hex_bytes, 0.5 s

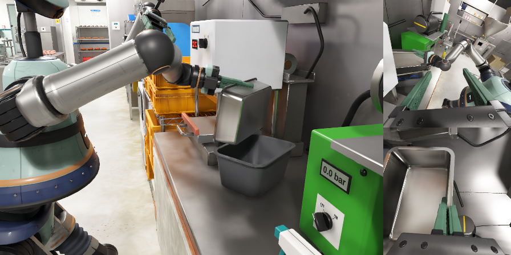R 170 165 900, 98 20 -2, 19 -97 -13, 3. L -100 13 1064, 29 35 -89, -79 -43 -43, 80. Camera 1308, 0 31 95, 100 0 0

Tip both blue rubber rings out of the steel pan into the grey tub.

7387BE6D6BFC82DA6AFFF800800800800800800000
